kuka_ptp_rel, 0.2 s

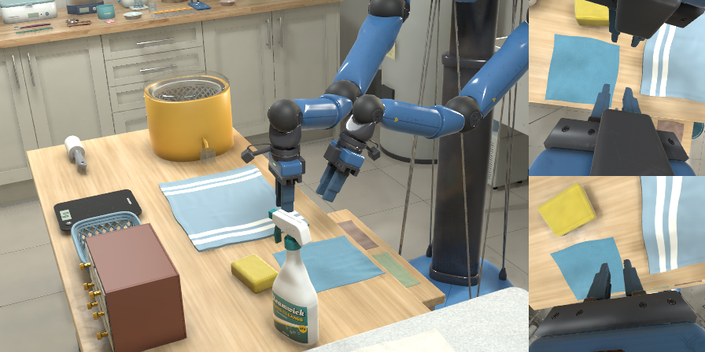R joints 7 57 51 -2 -106 -139, 719 -304 128, 3 -3 -100, -75 -66 0, 26. L joints -36 48 63 5 -82 -9, 644 -226 133, 35 -37 -86, -72 -69 0, 26. Torso joints 593. Camera 2112 265 910, -83 -37 -42, -38 92 -5

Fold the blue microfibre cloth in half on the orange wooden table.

R: PTP_REL {A1 -0.06, A2 -0.30, A3 0.34, A4 -0.01, A5 -0.04, A6 0.06}
L: PTP_REL {A1 0.03, A2 -0.15, A3 0.09, A4 0.02, A5 0.07, A6 -0.03}
SET_torso({t1 -17.7})
